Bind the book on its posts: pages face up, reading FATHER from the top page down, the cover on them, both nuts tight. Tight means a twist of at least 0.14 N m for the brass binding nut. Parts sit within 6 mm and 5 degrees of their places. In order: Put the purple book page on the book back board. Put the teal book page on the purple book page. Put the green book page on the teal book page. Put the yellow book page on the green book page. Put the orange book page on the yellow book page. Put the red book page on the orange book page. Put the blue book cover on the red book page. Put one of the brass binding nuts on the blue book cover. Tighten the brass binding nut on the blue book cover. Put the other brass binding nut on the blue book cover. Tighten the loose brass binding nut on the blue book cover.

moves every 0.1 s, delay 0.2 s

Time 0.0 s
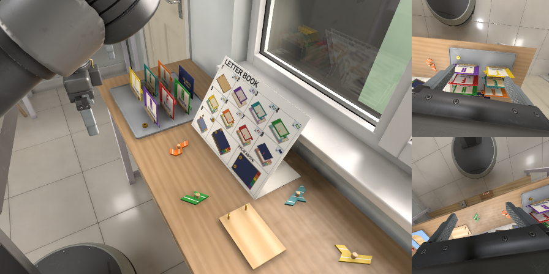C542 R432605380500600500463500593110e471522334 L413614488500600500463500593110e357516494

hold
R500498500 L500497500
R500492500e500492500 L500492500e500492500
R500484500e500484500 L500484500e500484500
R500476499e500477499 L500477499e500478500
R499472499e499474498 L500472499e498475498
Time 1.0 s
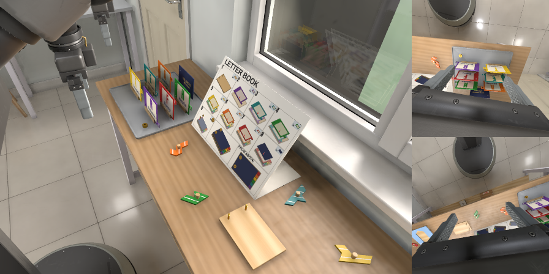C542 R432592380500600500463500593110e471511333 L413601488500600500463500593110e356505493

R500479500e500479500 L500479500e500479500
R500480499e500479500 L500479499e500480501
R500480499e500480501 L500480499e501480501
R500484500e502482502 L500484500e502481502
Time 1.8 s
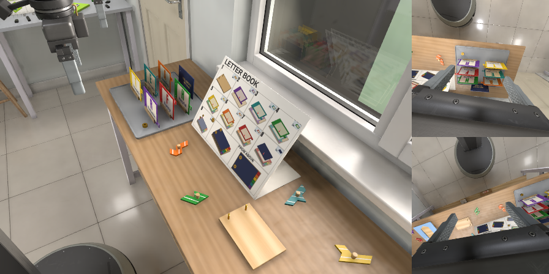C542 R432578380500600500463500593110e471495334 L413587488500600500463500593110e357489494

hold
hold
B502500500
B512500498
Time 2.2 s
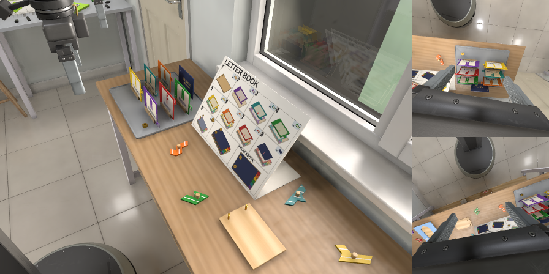C542 R432578380500600500463500593110e471495334 L413587488500600500463500593110e357489494

B527500496
B541500494
B549500493
B550500492
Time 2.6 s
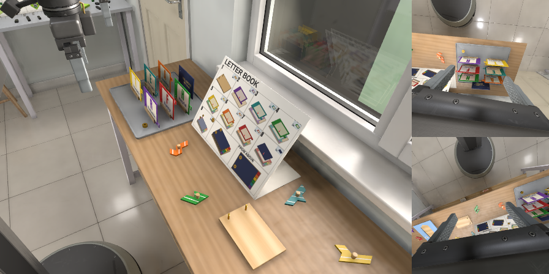C542 R438578382501600500464500593110e476495335 L419586490501600500464500593110e363489496

B544500493
B534500494
B518500497
hold
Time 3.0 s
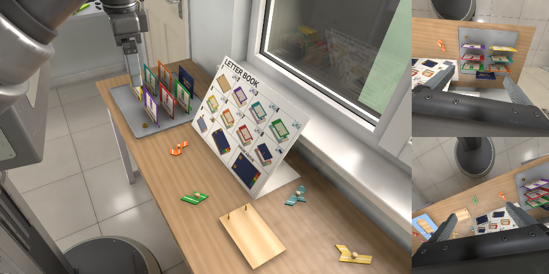C542 R461579388499600500465500594110e495495340 L444588497499600500465500594110e385489503

hold
hold
hold
hold
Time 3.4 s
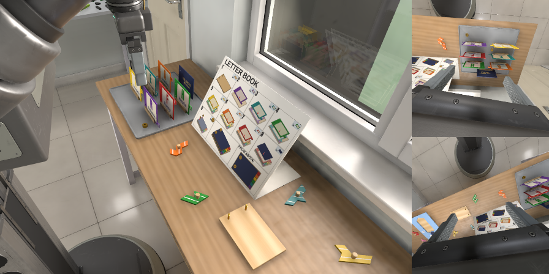C542 R461578388500600500466500594110e500495341 L445587497500600500466500594110e390489505

hold
hold
hold
hold
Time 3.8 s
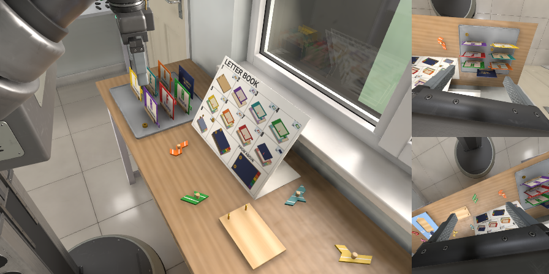C542 R462579389500600500466500594110e500495341 L446587498500600500466500594110e390489505

L500500501
L499499502500502500500
L497498504500503499500
L494497506500505499500
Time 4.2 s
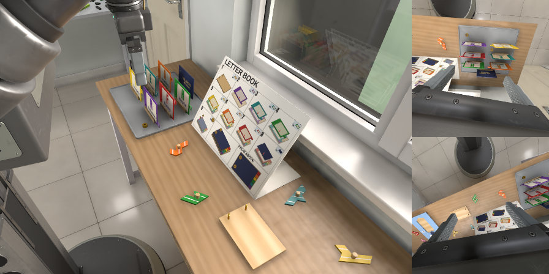C542 R462578388500600500466500594110e499495341 L445587498500600500466500594110e390489505

L492496508500506499500
L491496509500508499500e486499500
L490496510501510498500e483499500
L488495511501511498500e480500500
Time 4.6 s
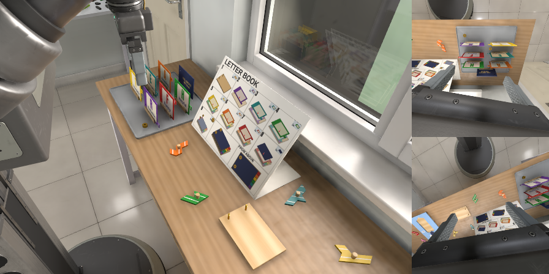C542 R462578388500600500466500594110e500495341 L443586500502600500473501596110e386490506

L486495512500513498500e477502501
L484496513500514498500e475504501
L483497513500516497500e474506502
L482498512500518497500e472508502
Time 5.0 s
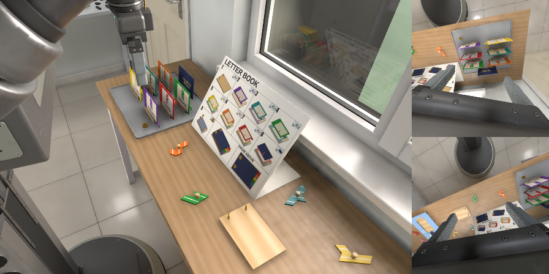C542 R462578388500600500466500594110e500495341 L438584505505600500490501599110e378490506

L482499511500519496500e473509501
L482501509499521496500
L482503507499523496500
L483506505500525495500
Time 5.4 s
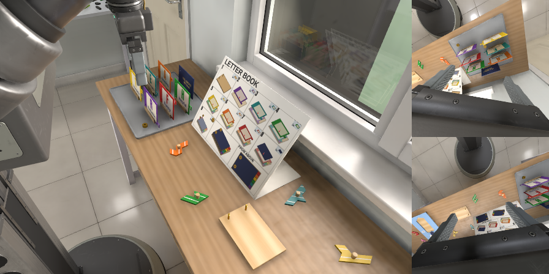C542 R462578389500600500466500594110e500495341 L431583510510600497515501599110e367493507

L484508504500527494500
L486509502499528493500e474524504
L488511499499530493500e476527505
L491513496500532492500e479528505
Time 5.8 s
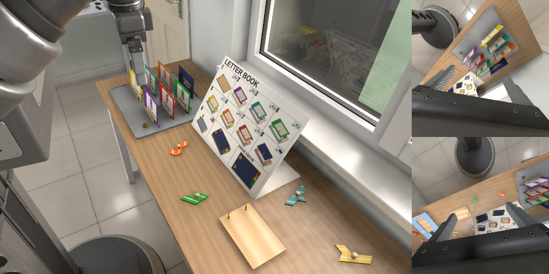C542 R462578388500600500466500594110e500495341 L424586512515598492549500587110e355500508

L494514494501534491500e482529505
L497514491501535490500e485531506
L500515489501536489500e489531506
L503515488502537488500e493530506
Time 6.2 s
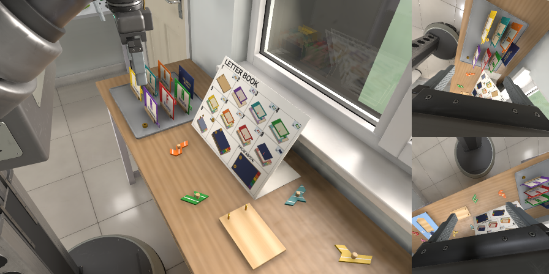C542 R462578389500600500466500594110e500495341 L421591510522596483582491556110e346511509

L506515486502539487500e497530507
L509513484503539486500e501532508
L512512483504540485500e505529508
L514511483505540484500e507528508
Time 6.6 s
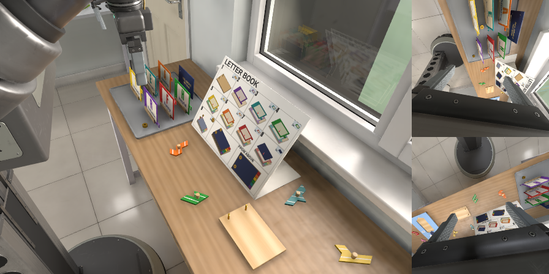C542 R462578388500600500466500594110e499495341 L422597505527592472596475507110e343524512

L514510482505540484500e510525508
L515507482506540483500e513521507
L516505482506541483500e517517508
L516503483507539483500e519515508
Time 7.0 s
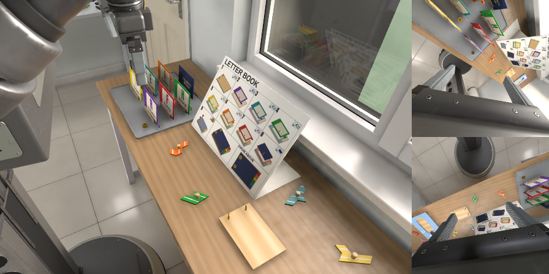C542 R462578389500600500466500594110e499495341 L428602498528588463577456454110e346535515

L516502484507538484500e520513507
L516501485508538483500
L514500486508537484500
L513498487508535485500
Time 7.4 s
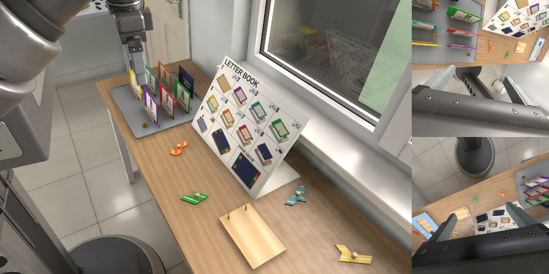C542 R462578388500600500466500594110e499495341 L434603492526586456530449419110e353542518

L512497489508533486500e520503505
L512497490507532486500e518499505
L511496492507530487500e517494503
Re500500499 L509496493507528488500e516493503
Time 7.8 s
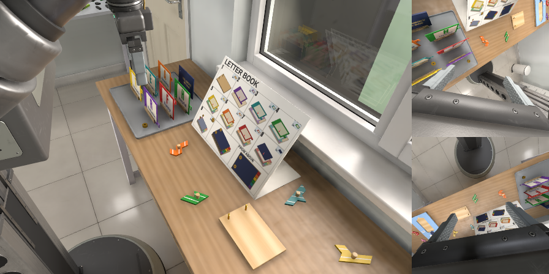C542 R462578388500600500466500594110e500495341 L439602487522586454477458412110e362544521

L507495495507525490500e515493501
L506495496506523491500e514494501
L506495496505521492500e513494502
L505496497505519492500e510495501
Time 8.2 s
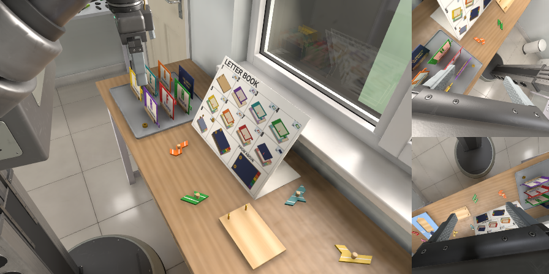C542 R462578388500600500466500594110e500495342 L443601484518587454440473425110e368542522

L504496498505517494500e510493501
L503497499504514495500
L502497499503511496500
L501498499502508497500
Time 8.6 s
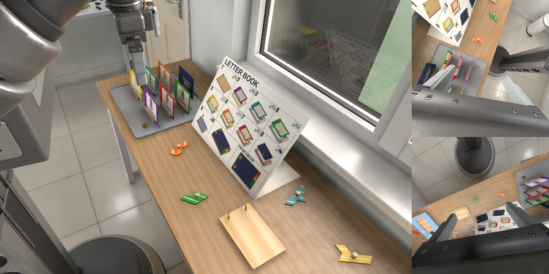C542 R462578389500600500466500594110e499495341 L445599483515589456420485442110e373540522

L501498500502505498500
L501499500501503499500
hold
hold
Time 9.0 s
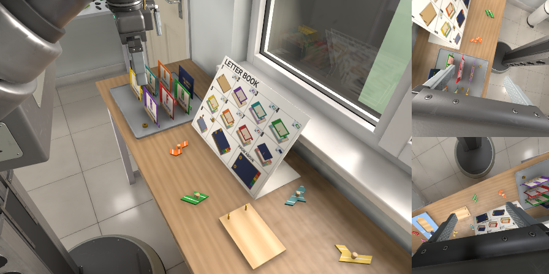C542 R462578388500600500466500594110e499495341 L445598483514589457414490450110e375539522

R500504508503501500500e498498502 L500507499500500500460
R500509519506503501500e497498505 L500517499500500500460
R501520534511505501500e502512512 L500534500500499500460
R502532546515507502500e510530517 L500549501500499500460
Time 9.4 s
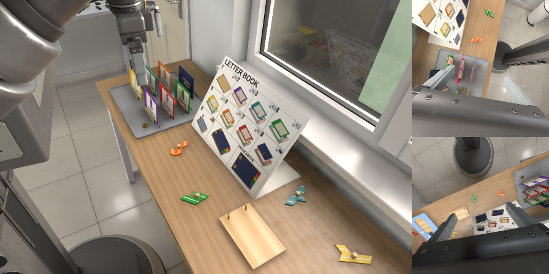C542 R462579390500600502467498594110e499495341 L446600483514589457413490451110e375539522

R503544550519508503500e516546518 L500559501500499500460
R504551548520508504500 L501561501500500500460
R502555542521508504500 L501556500500500499460
R501557537521508504500 L500550499
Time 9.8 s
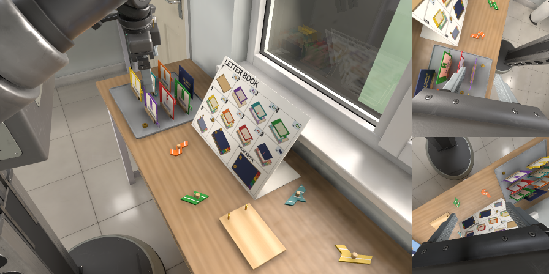C542 R462593408498597523476477594110e502505348 L445620483514589457414489450058e376543523

R501558531520508504500 L499543499
R501556526518507505500 L499537500
R501550518513506504500 L500534500e510509499
R501540511508504502500 L500531500
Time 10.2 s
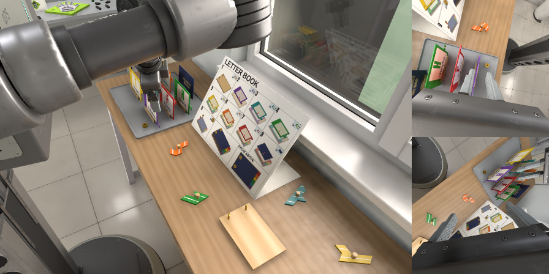C542 R463616423496587548488451587110e509532351 L446640483514589457414490451026e380550522

R500527505 L500524499
R499516502502500500500 L499516500
R499506501 L499507500
hold
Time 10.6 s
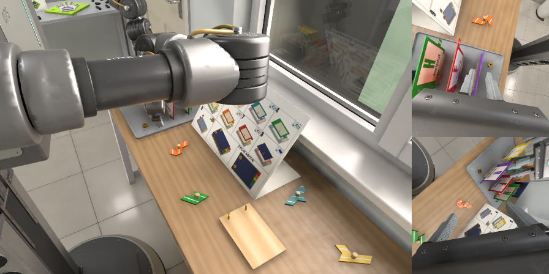C542 R463631427495582557494443582110e511554347 L446651483514589457414490451026e384554522

hold
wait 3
L501499500
hold
hold
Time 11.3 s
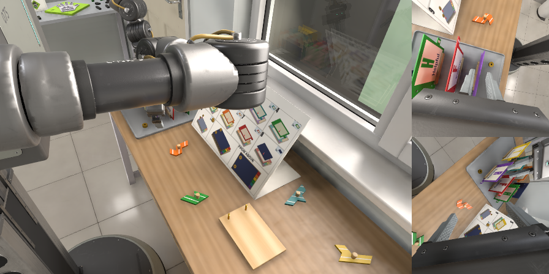C542 R463632428495582557493443582110e511556347 L445652483515589457414490450026e385555522

hold
L500503499
L499506499
L498511499
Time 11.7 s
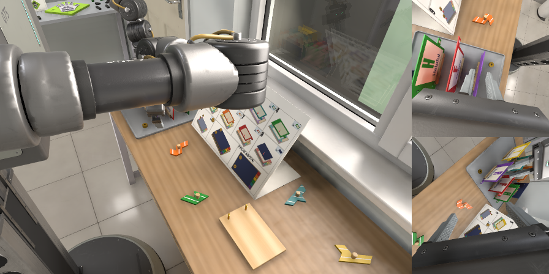C542 R463632428495582557493443582110e511556347 L446652483515589457414490450026e385555522

L498513500
L498515499
L499515499
L499512499
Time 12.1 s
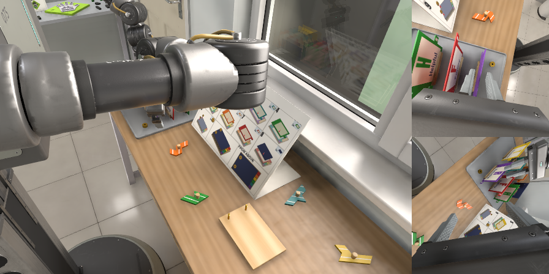C542 R463632428495582557493443582110e511556347 L445657483514589457414490450026e386557522

L499509499
hold
hold
hold
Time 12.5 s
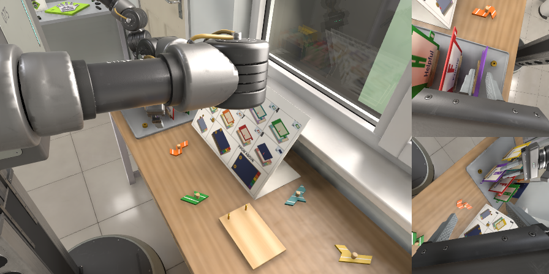C542 R463632428495582557493443582110e511556347 L445661482514589457414490451026e387559521

L500500500500500501474
hold
L500500500500500500500
hold
hold
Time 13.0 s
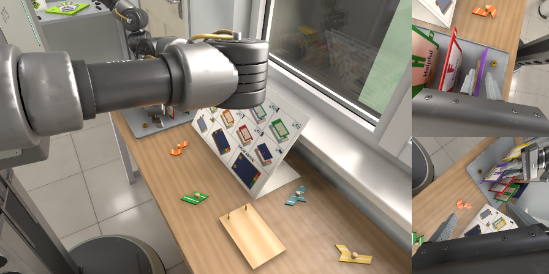C542 R463632428495582557493443582110e511556347 L445662483514589457414490450010e388559521

hold
L501499500
L501496500
L502489500
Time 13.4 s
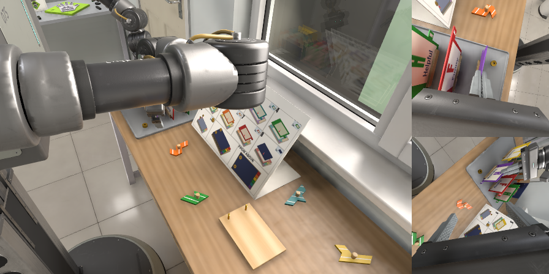C542 R463632427495582557493443582110e511556347 L445662482514589457414490451001e388559521

L502476501
L503463502
L506449501499498500500
L508442497496495502500
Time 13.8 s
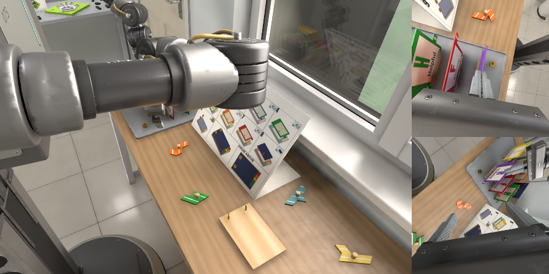C542 R463632428495582557493443582110e511556347 L446653483514589457414490451001e385555522

L514447486490487506500
L520459473483478510500e504492501
L527477459476470513500e510501500
L532490451473465514500
